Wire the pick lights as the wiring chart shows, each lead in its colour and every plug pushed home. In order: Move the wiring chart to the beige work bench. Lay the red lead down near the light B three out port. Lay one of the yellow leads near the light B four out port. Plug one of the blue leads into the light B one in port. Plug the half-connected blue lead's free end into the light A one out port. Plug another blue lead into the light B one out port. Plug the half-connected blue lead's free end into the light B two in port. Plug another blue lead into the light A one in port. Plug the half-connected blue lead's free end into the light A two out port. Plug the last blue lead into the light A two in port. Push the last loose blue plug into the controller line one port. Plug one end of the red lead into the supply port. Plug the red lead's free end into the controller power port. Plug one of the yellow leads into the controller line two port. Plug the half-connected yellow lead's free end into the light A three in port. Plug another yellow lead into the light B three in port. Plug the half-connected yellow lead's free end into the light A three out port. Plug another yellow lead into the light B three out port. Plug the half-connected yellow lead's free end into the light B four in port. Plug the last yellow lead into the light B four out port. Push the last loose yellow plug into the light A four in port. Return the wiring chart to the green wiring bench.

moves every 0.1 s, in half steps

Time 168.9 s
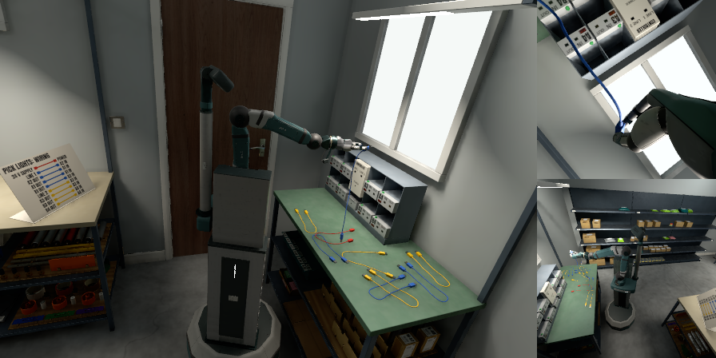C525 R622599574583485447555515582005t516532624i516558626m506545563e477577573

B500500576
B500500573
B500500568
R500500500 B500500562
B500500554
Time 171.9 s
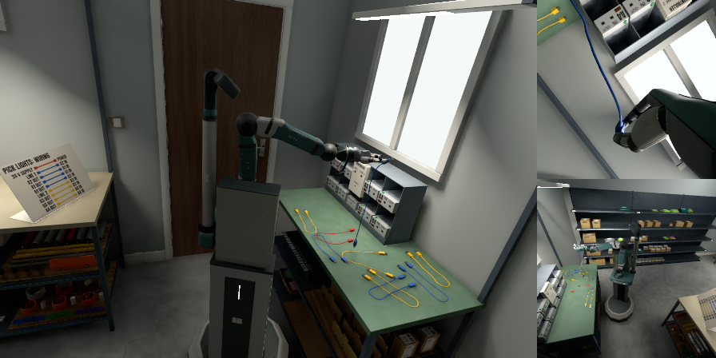C525 R632599528578485439563515576005t516532624i516558626m506545563e487577541

B500500422
B500500424
B500500428
B500500434
B500500441
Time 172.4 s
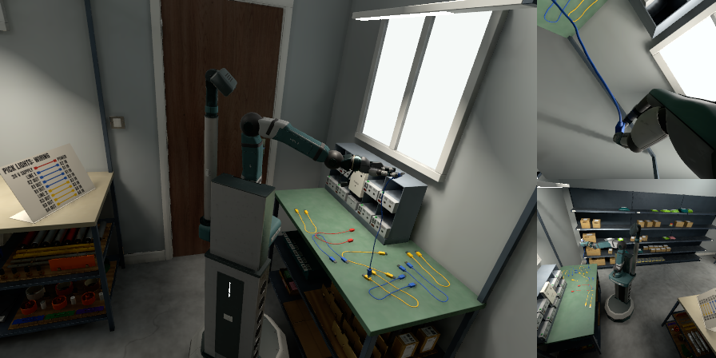C525 R627599492558485420581515556005t516532624i516558626m506545563e491577544

B500500449
B500500458
R500500500 B500500468
B500500478
B500500489
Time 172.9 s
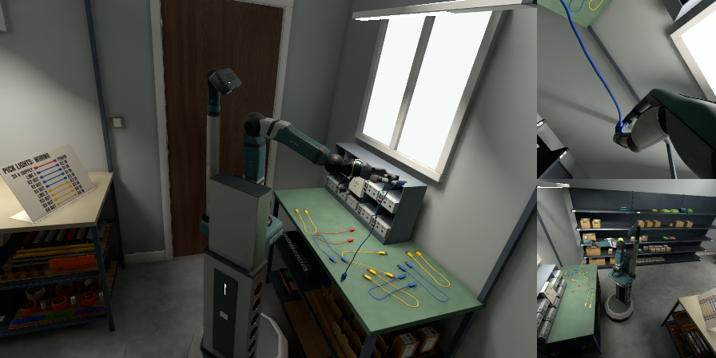C525 R622599476548485414588515546005t516532624i516558626m506545563e494577545

R500500502
hold
hold
hold
hold
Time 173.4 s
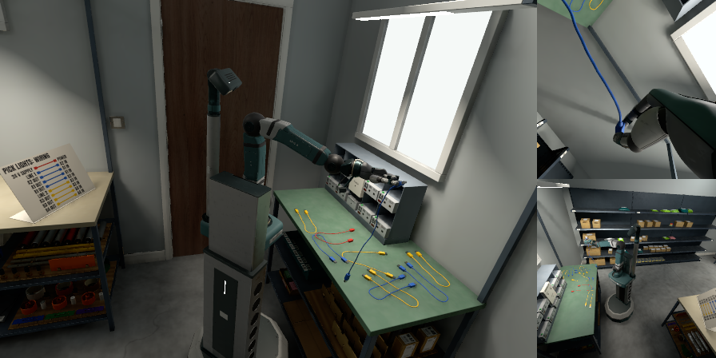C525 R622599476548485413588515546005t516532624i516558626m506545563e494577545

hold
hold
R520496530500492500500
R540494560500484500500
R548492581500480502500
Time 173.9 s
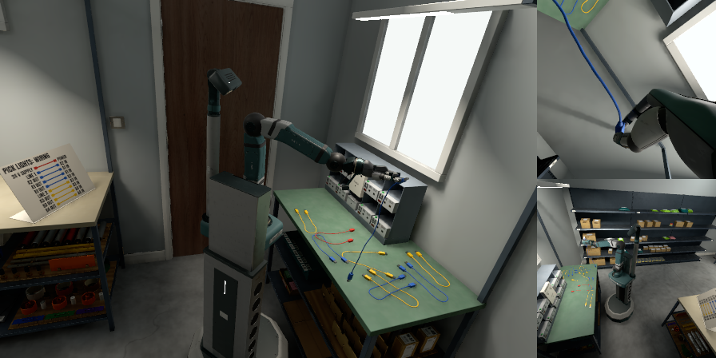C525 R628598484554485417584515552005t516532624i516558626m506545563e495577544

R550490593500478502500t499512496i502487495
R549486603500476500500t500515495i503484494
R548488611500474502500t501517494i503482493
R543490618500474502500t502519493i503481492
R535490621500474502500t503521492i504478491
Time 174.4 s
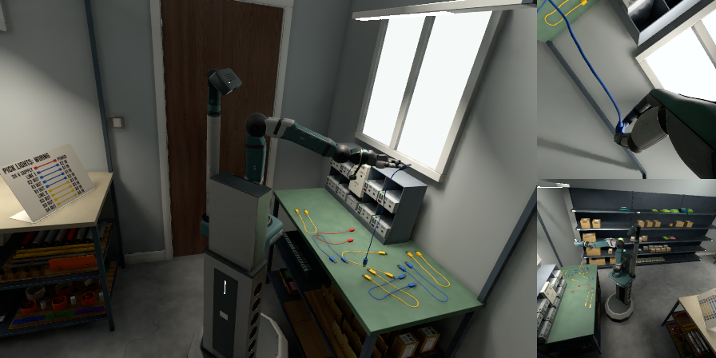C525 R640595512571486431570516570004t514533624i516557625m506545563e497577541

R527488624500472500500t503522492i504477490
R524488626500472500500
R518490629500472502500
R512490628500474502500
R506490628500474502500
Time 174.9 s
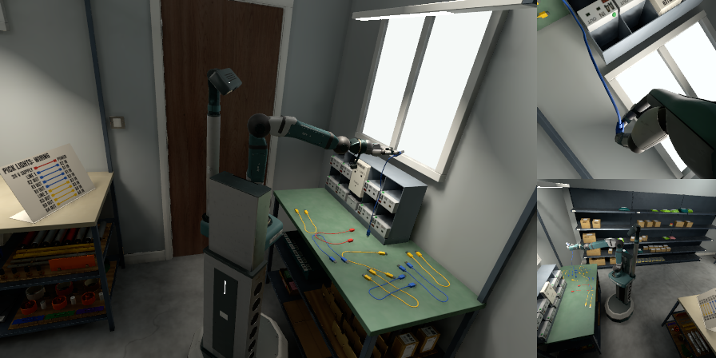C525 R646592545586487450552516584003t513533624i519557626m506545563e499577539

R502488627500474500500
R494490628500474500500t506522492
R487490626500474502500
R481490625498474502500
R477490624498474500500t507522492
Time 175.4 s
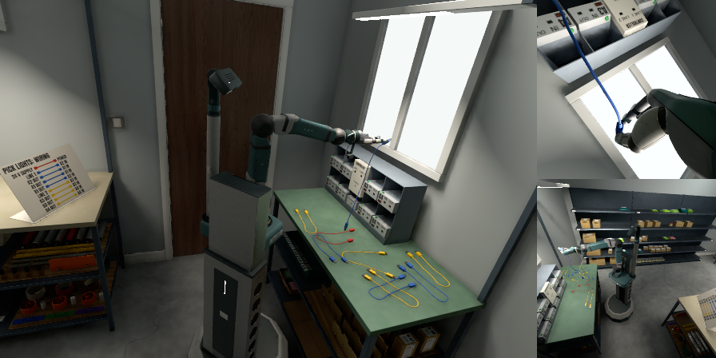C525 R644590578595488471531517594003t513533624i519557626m506545563e502576538

R471490623500474500500
R463488623500474500500
R457488622500474502500
R452492621500474502500t507522492
R448490617498474500500
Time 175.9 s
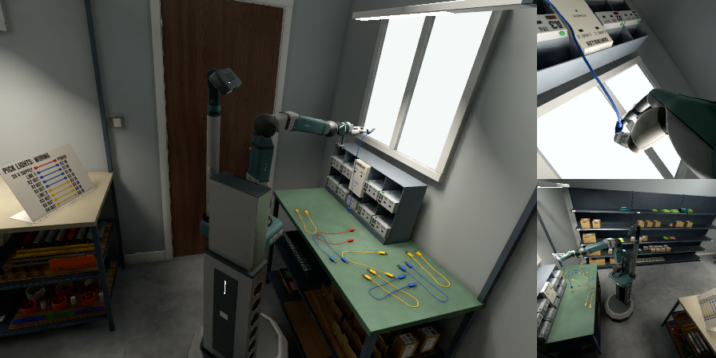C525 R634587610599489493508518598004t515532624i519557626m506545563e505576538

R442490614498474500500
R435490611500474500500
R433492607500474500500
R434496601498476502500
R441502594498478502500
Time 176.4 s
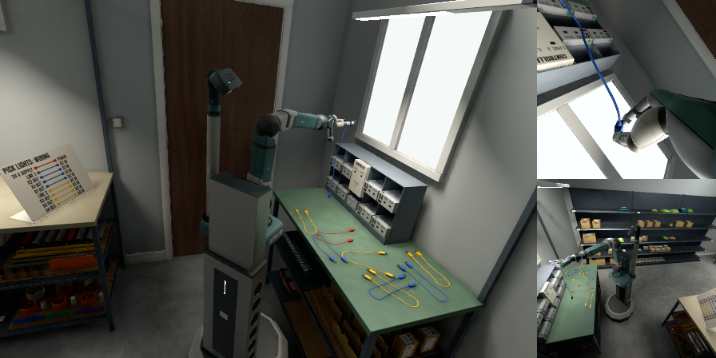C525 R618585638598490515487519597004t517532624i519557626m506545563e507576540

R460516584500484500500
R485530572500488500500
R509550557
R523566541t504520493i500481492
R523574525t505518494i500483493
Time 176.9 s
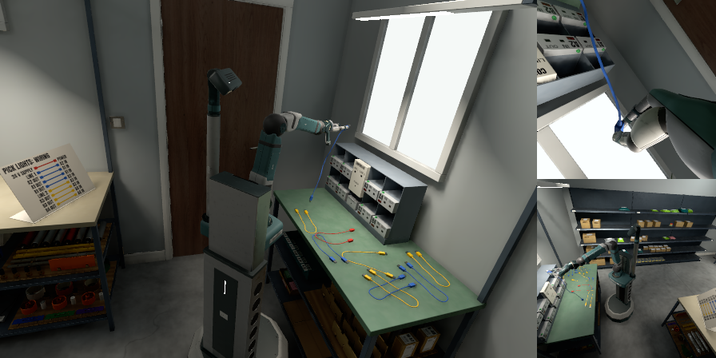C525 R619598653597491521481519596004t519532624i516557625m506545563e515577549

R516578516t502511497i500490497m500500499
R499576510t499510497i501491497
R483574508500496504500
R469572510501494508500
R457572513499494510500
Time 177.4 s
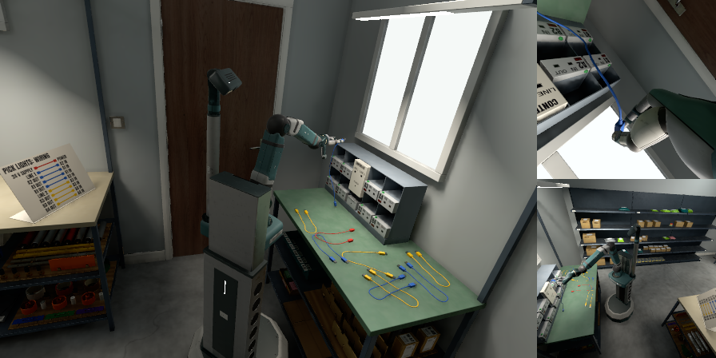C525 R615619657597494524477518596004t519532624i516558626m506545562e519579554

R448572517498492514500
R440572518498490518500
R436570518498490518500t499510497i502488496m500500501
R436568520498490520500t498510497
R434570522498490520500t498509497i502489496
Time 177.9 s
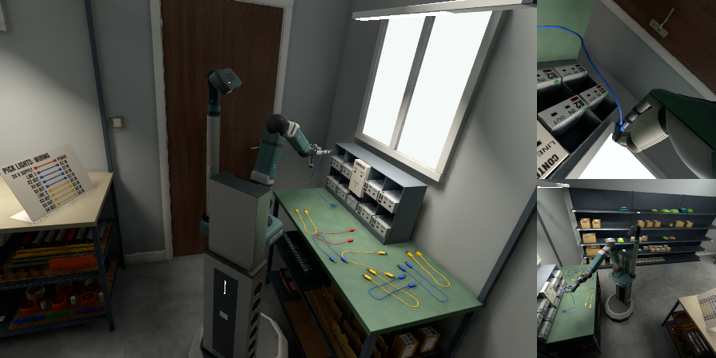C525 R601637661595509531468515593004t518532624i516558626m506545563e518579556

R434570520496490521500t499512496i502486495
R434568520496490519500t500511497i502488496
R436568520496490519500t500514496i502486495
R444572519496494521500t500511497i502488496
R456576520495496523500t500513496i502486495
